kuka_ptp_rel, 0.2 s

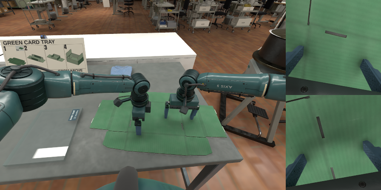R joints 85 44 -102 96 -96 75 -119, 479 -214 15, 1 0 -100, 15 99 0, 109. L joints 88 5 -107 77 93 -73 -28, 468 -30 15, 0 0 -100, 99 -17 0, 110. Torso joints 370. Base. Head -6 41. Camera 112 -7 485, 75 -8 -66, -10 -100 0

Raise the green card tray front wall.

R: PTP_REL {A1 0.02, A2 0.87, A3 -0.12, A4 1.34, A5 -0.03, A6 0.16, A7 -0.67}
R: GRIP(110.0)
L: PTP_REL {A1 0.14, A2 0.08, A3 -0.10, A4 2.38, A5 -0.64, A6 -0.01, A7 3.93}
